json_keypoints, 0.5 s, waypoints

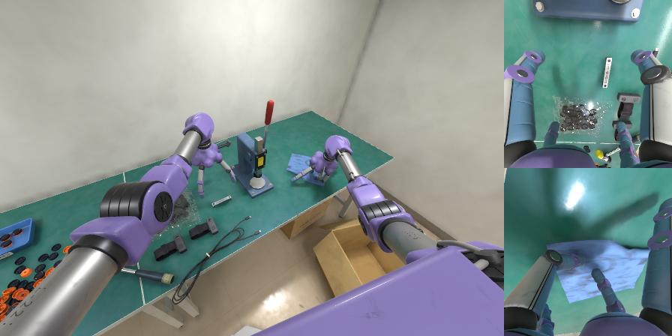R 688 -599 22, 29 0 -96, 96 4 29, 24, tips 0 -20 177, 144 0 160, 0 24 179, -143 0 160. L 736 -40 148, 0 0 -100, -49 -87 0, 195, tips 0 110 179, 110 0 179, 0 -110 179, -110 0 179. Camera 98 -26 784, 68 -23 -69, -32 -95 0
{"right": {"points": [652.9, -599.8, 137.0, 666.7, -600.3, 15.8, 708.5, -598.3, 28.4], "thumb": [0.0, -19.7, 177.1], "index": [143.6, 0.0, 159.8], "middle": [0.0, 23.6, 178.6], "ring": [-143.4, 0.0, 160.0]}, "left": {"points": [735.8, -40.2, 267.8, 682.7, -134.0, 147.8, 789.0, 53.3, 147.7], "thumb": [0.0, 109.8, 178.8], "index": [109.9, 0.0, 178.8], "middle": [0.0, -109.9, 178.8], "ring": [-109.9, 0.0, 178.8]}}

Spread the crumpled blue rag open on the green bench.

{"right": {"points": [601.2, -599.5, 131.2, 608.6, -599.5, 8.1, 662.5, -595.9, 24.3], "thumb": [0.0, -32.7, 182.1], "index": [145.8, 0.0, 158.3], "middle": [0.0, 23.8, 178.7], "ring": [-145.8, 0.0, 158.3]}, "left": {"points": [735.8, -40.3, 267.5, 682.7, -133.9, 147.5, 788.9, 53.4, 147.5]}}
